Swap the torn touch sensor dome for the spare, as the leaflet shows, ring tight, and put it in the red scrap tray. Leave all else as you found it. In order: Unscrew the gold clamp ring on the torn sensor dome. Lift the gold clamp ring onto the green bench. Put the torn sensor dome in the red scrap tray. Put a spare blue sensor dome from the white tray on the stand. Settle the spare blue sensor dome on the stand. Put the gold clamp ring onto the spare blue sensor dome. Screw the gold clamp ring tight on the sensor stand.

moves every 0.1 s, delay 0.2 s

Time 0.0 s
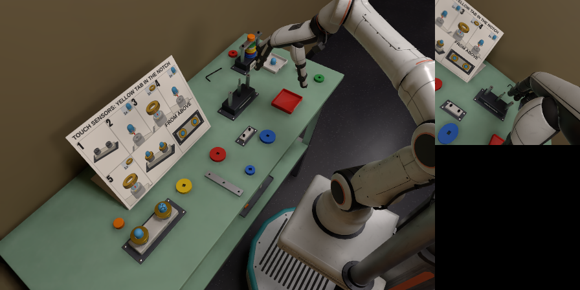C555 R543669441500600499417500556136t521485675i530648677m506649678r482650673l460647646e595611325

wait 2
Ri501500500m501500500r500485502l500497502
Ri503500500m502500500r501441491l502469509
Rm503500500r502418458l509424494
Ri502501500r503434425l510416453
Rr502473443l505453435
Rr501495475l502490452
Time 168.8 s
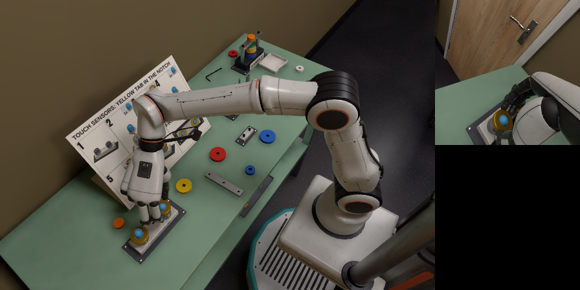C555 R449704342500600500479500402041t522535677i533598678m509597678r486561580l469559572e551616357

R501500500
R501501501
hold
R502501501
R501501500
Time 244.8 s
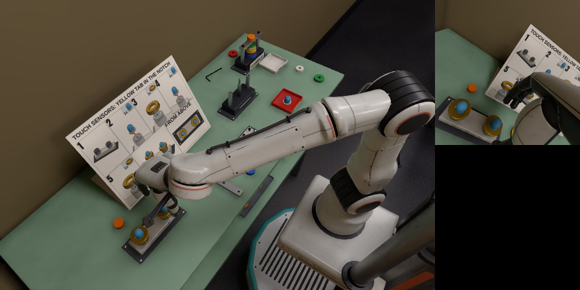C555 R452693343499600499425500566082t521515676i534618678m509619678r486557594l470555584e580607348

R510478506500494500500
R512480506499495500500
R511484506499496500500
R509489505500497500500
R507493505
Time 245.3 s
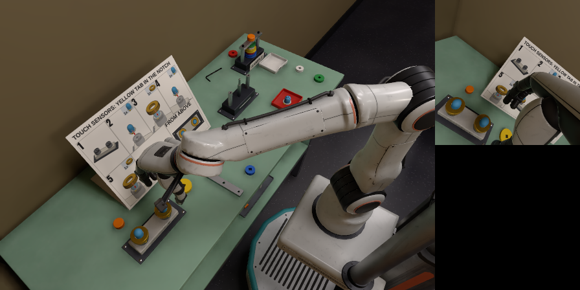C555 R456683345500600499419500559082t521515676i534618678m509619678r486557594l470555584e587607349

R505496503500499500500
hold
hold
hold
hold
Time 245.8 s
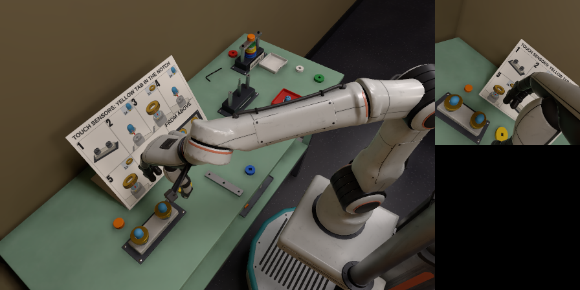C555 R459679347500600499417500556082t521515676i534618678m509619678r486557594l470555584e591607350

hold
hold
hold
hold
hold
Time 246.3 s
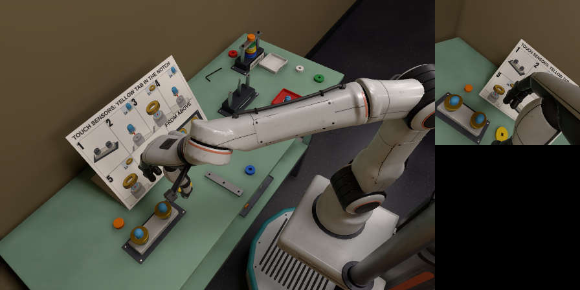C555 R459679347500600499417500556082t521515676i534618678m509619678r486557594l470555584e591607350

hold
hold
hold
hold
hold
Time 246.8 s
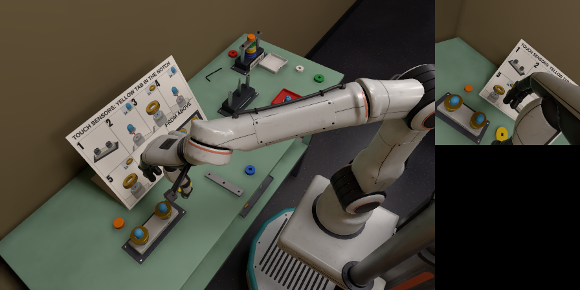C555 R459679347500600499417500556082t521515676i534618678m509619678r486557594l470555584e591607350

done
